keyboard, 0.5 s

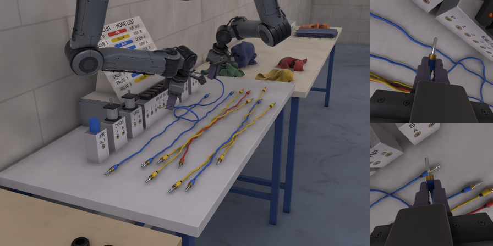R 111 516 1813, -24 94 25, 72 0 70, 12. L -70 514 1424, -28 91 29, 8 -28 96, 12. Base. Camera 625, -1 38 92, 100 3 0

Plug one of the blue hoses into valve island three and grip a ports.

R> a32 f21 s28 q18 x12 L> d3 f21 w47 i4 e16 j1 x12
